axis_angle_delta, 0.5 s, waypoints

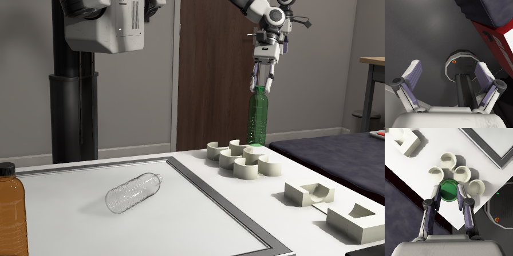R 706 -252 237, 0 -50 -87, -100 0 0, 29. L 680 248 296, 0 0 -100, 0 -100 0, 96. Camera 969 -1560 444, -33 91 -25, 94 35 4

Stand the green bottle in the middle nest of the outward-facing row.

right position: 0.0 0.0 -3.0; rotation: 0.33 0.67 0.67 0.3; gripper: 2.7
left position: 0.0 0.0 0.0; rotation: 0.32 -0.89 -0.32 0.1
